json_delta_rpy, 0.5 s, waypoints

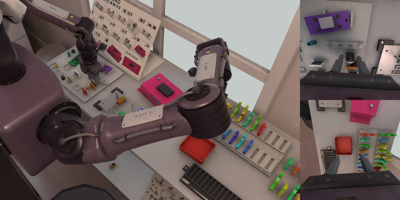R 524 -310 203, 0 0 -100, 99 13 0, 60. L 428 242 41, 0 0 -100, -2 -100 0, 40. Base. Camera -73 -594 1038, 46 44 -77, 69 -73 0

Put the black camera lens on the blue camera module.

{"right": {"position": {"x": -0.1, "y": 0.0, "z": 0.0}}, "left": {"position": {"x": 0.0, "y": 0.2, "z": -11.5}, "rotation": {"roll": 0.0, "pitch": -0.1, "yaw": -0.1}, "grip": 0.00}, "base": {"forward": -0.1, "left": 0.2, "turn_left": 0.0}}
